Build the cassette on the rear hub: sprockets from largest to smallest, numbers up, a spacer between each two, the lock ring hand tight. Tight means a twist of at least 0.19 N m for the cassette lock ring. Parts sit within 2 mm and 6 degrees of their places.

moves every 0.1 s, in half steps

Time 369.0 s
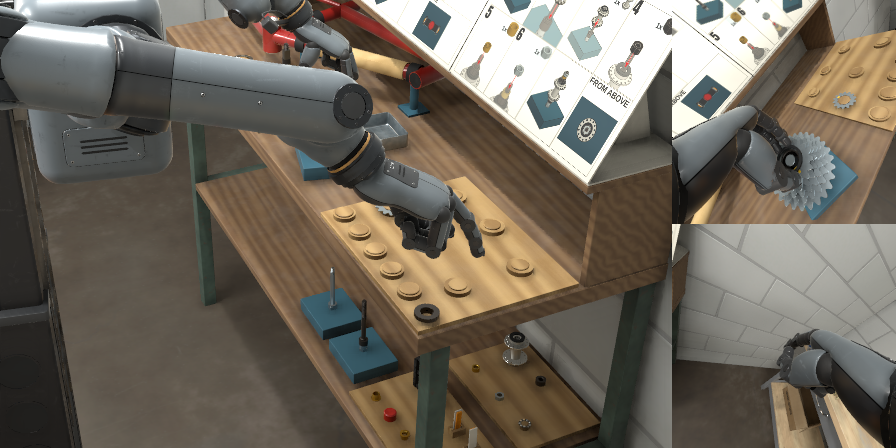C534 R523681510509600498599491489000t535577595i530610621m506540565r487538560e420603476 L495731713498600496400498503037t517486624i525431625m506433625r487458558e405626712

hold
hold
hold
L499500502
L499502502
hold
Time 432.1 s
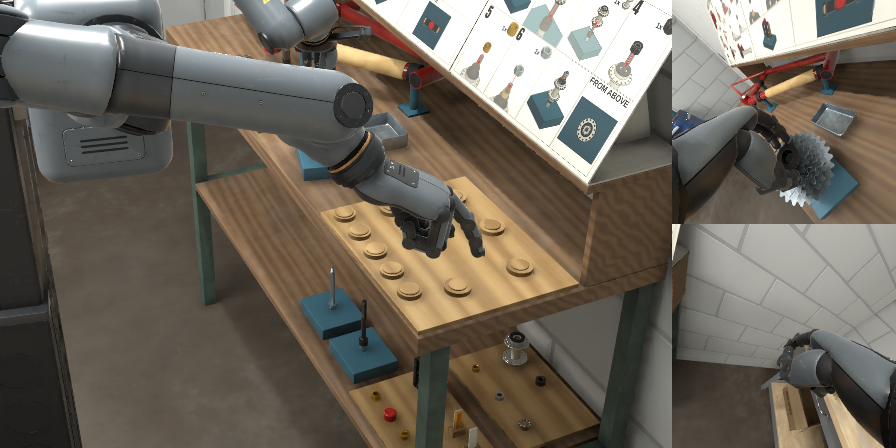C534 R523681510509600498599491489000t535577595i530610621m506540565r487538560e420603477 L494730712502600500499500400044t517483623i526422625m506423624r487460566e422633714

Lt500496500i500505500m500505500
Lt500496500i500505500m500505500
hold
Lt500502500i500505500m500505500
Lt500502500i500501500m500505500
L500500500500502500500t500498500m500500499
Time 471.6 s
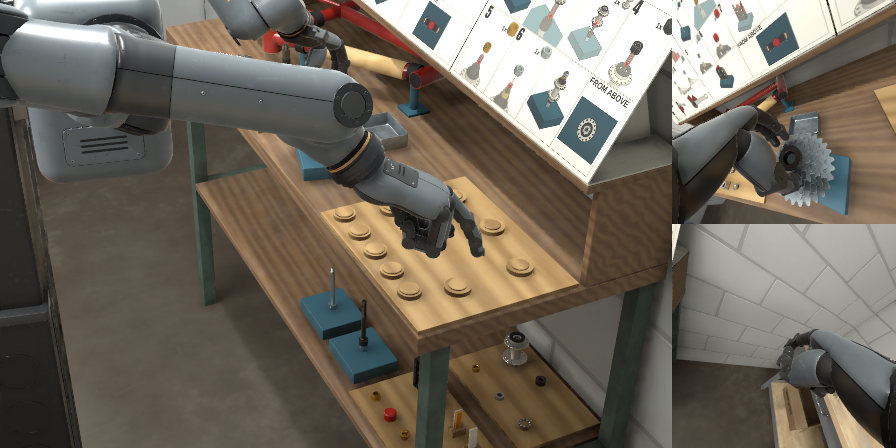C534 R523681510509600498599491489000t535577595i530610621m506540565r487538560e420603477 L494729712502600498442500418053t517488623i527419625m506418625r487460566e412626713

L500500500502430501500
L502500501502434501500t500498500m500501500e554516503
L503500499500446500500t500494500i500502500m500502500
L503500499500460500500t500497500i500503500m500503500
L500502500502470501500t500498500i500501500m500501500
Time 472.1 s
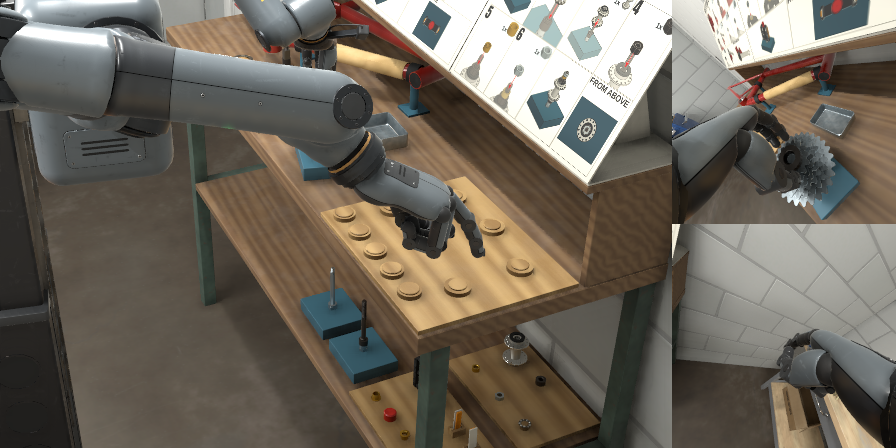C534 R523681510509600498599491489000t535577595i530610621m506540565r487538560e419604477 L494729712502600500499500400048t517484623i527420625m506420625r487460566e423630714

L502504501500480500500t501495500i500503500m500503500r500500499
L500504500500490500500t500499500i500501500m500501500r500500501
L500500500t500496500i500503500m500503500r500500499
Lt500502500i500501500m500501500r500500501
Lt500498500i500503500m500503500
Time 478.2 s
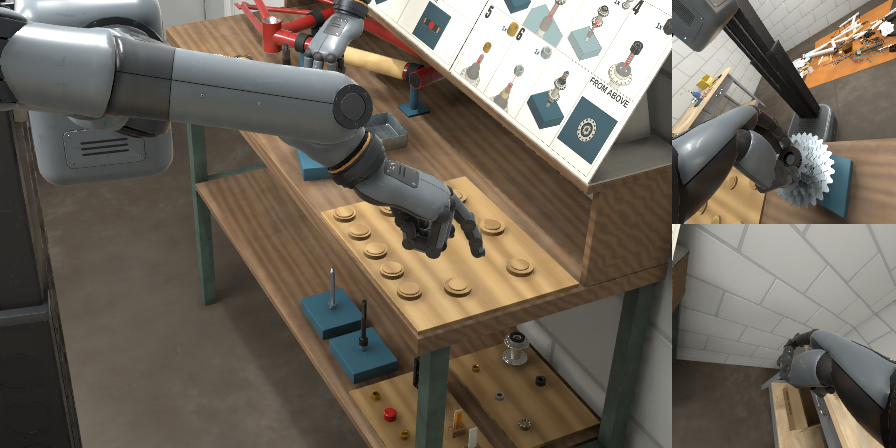C534 R523681510509600498599491489000t535577595i530610621m506540565r487538560e419604477 L494729713499600501554500584031t518479623i526431625m506432625r487459560e437646712

L500500500500494500500t500501500i500499500m500499500
L500496500500486500500t500501500i500498500m500498500
L500496500500476500500t500502500i500497500m500497500
L500498500500466500500t500503500i500497500m500497500
L502500501500450500500t500508500i501491500m500490500r500501503
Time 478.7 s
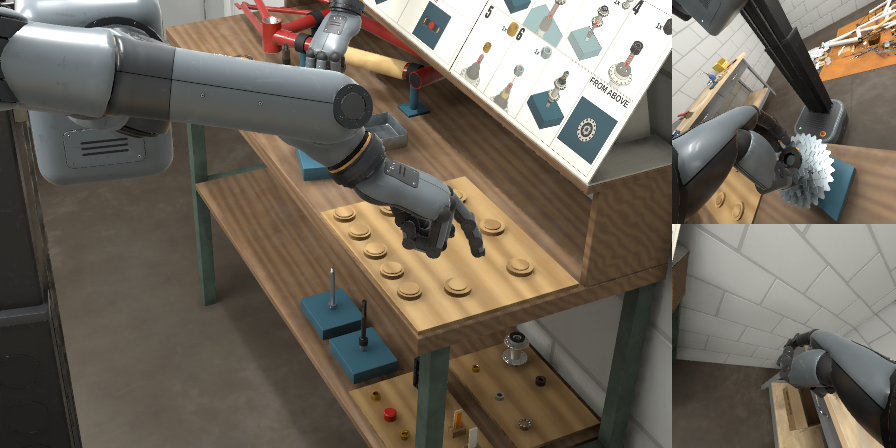C534 R523681510509600498599491489000t535577595i530610621m506540565r487538560e419604477 L494729713498600501534500594038t517482623i526427625m506428625r487459560e434645713

L502500501501438498500t500508500i501490500m500489500r500501505
L500498500501432498500t499505500r500501505
L500498500498430499500
L502500501498430499500r500500502
L502500501501432498500
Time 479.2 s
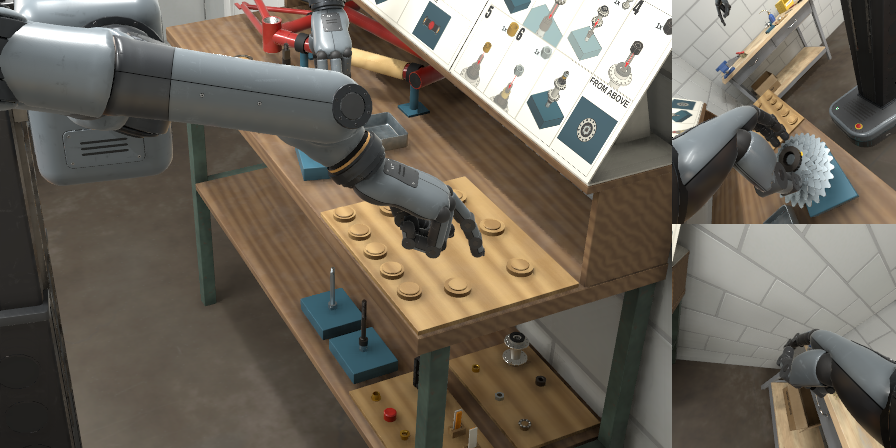C534 R523681510509600498599491489000t535577595i530610621m506540565r487538560e419604477 L494729713498600500471500596054t517488623i527418625m506418625r487460566e421640715

L500498500501432498500
L500500500501430498500
L500500500499430497500
L500500500499430497500
L499500502500432500500
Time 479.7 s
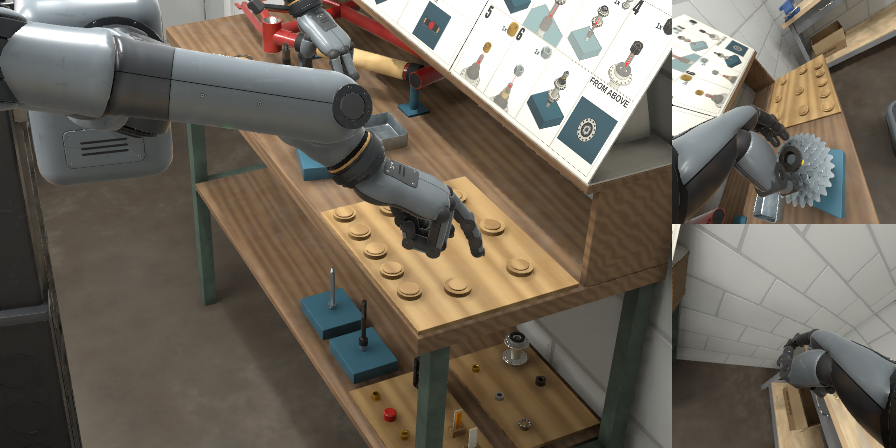C534 R523681510509600498599491489000t535577595i530610621m506540565r487538560e419604477 L494729713499600499419500558054t517488623i527418625m506418625r487460566e410631714

L500500500500432500500
L502500501501432498500
L500500500501434498500
L498500499500450500500
L501500498500466500500
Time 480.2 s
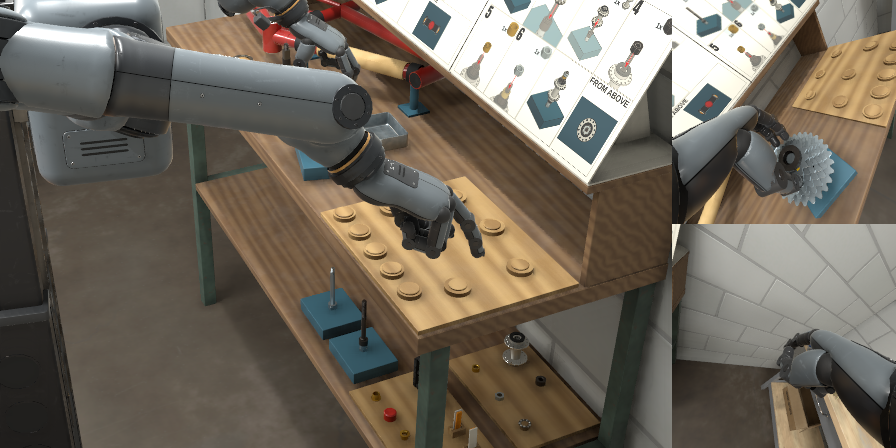C534 R523681510509600498599491489000t535577595i530610621m506540565r487538560e419604477 L494729712500600498400500506054t517488623i527418625m506418625r487460566e404624712

L504498500501474498500
L504498502503476499500e504490500
Re504496497 L500500500502476501500
L502500496499466502500
L496504498499448502500
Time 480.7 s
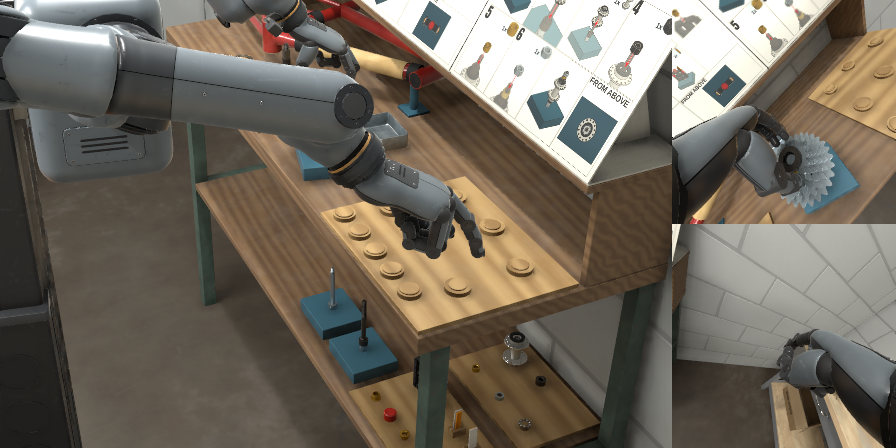C534 R523681510509600498599491489000t535577595i530610621m506540565r487538560e420603476 L494729712500600498402500482054t517488623i527418625m506418625r487460566e404623712

L498498499500436500500
L498500499500432500500
L500500500502432501500e523510507
L501500498502432501500
L504498497503432499500
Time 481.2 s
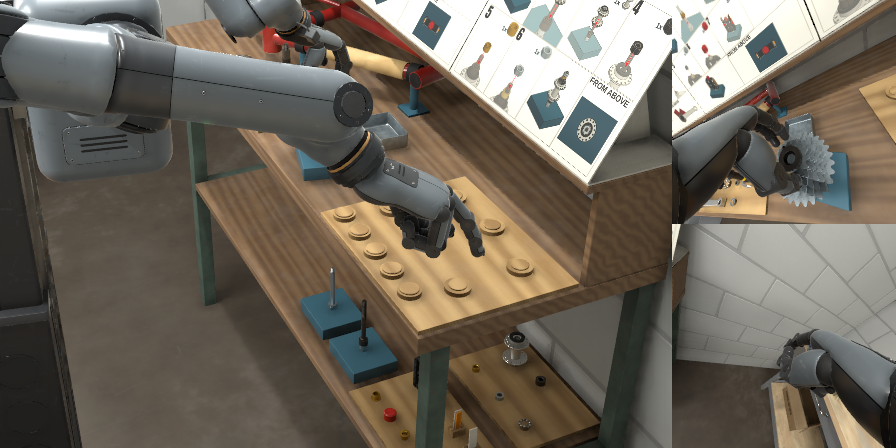C534 R523681510509600498599491489000t535577595i530610621m506540565r487538560e420603476 L494729712501600498436499423054t517488623i527418625m506418625r487460566e409625713

L501502498502432501500e545520508
L501498498500432500500
L502496501500430500500
L502500501502438501500t500497500i500501500m500501500
L504500500502452501500t501493500i500503500m500503500r500500499
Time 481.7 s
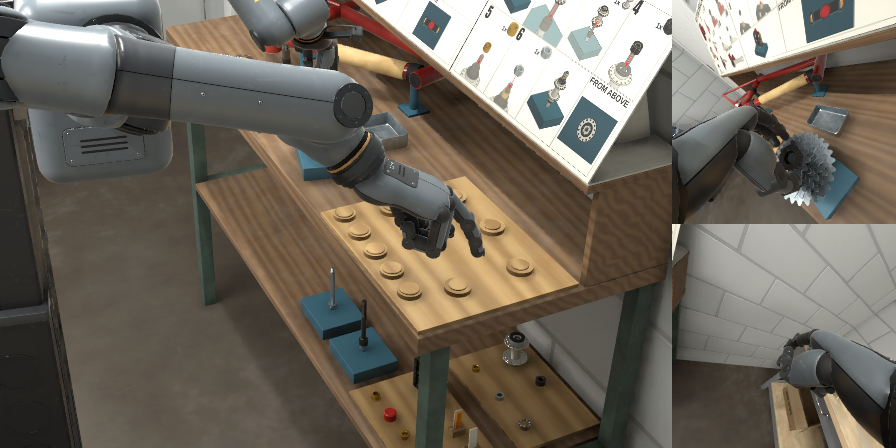C534 R523681510509600498599491489000t535577595i530610621m506540565r487538560e420603476 L494729712502600499488500401053t517488623i527418625m506418625r487460566e420630714

L503502499500464500500t500496500i500505500m500505500r500500501
L502502501500474500500t500497500i500502500m500502500r500499500
L500502500502484501500i500502500m500502500r500500501
Lt500498500
Lt500494499i500504499m500504499r500500498
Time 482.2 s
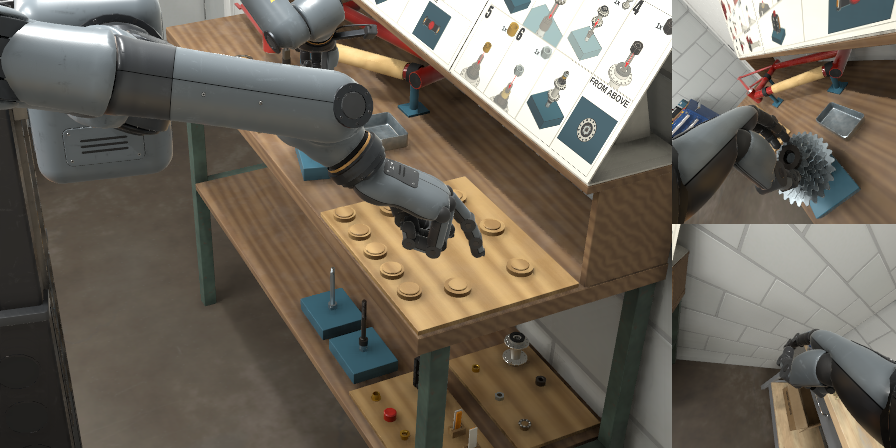C534 R523681510509600498599491489000t535577595i530610621m506540565r487538560e420603476 L494729712501600500509500400044t517483623i526422625m506423625r487460567e425632714

L502500501t500501500i500501500m500501500r500500499
Lt500497500i500505500m500505500r500500501
Lt500497501r500500501
Li500505500m500505500r500500501
Lt500496500i500504500m500505500
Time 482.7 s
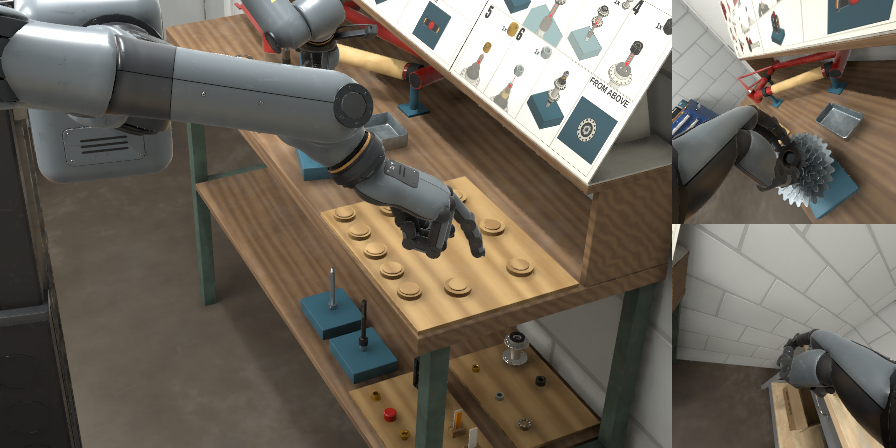C534 R523681510509600498599491489000t535577595i530610621m506540565r487538560e420603476 L495729712501600500509500400033t517479624i526428625m506429624r487460567e425632714

Lt500501500i500504500m500505500
Li500499500m500505500
L500502500500504500500t500496499i500501499m500501499
L498504499498508499500t501491498i500503499m500501499r500500497
L498504499498516499500
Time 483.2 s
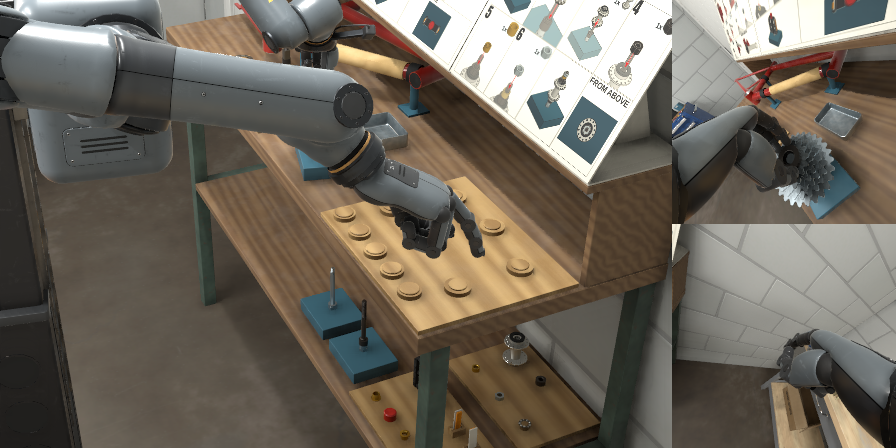C534 R523681510509600498599491489000t535577595i530610621m506540565r487538560e420603476 L495729712502600500504500400031t517477623i526429624m506431624r487460565e424632714

L500502500500526500500t500494499i500502500r500500497
L500502500500536500500i500503500r500500497
L500504500500546500500r500500497
L500504500500552500500m500502499r500500497
L500504500500554500500t500495499r500499498
